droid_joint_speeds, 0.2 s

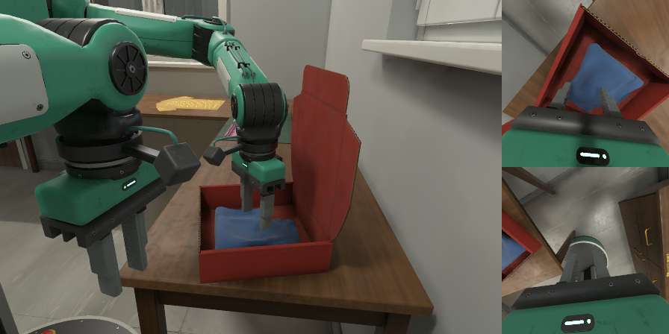R joints 67 72 -75 138 -100 91 -89, 382 -299 171, 0 0 -100, -43 -90 0, 30. L joints 85 8 -102 88 84 -79 -74, 550 -61 92, 1 3 -100, -42 91 3, 57. Torso joints 649. Base. Camera 487 -577 404, 9 92 -39, 100 -9 2

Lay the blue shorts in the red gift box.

[0.00, 0.00, 0.00, 0.00, 0.00, 0.00, 0.00, 0.72, -0.03, 0.07, 0.06, 0.07, -0.05, 0.01, 0.71, 0.52, 0.000, 0.000, 0.000, 0.00]
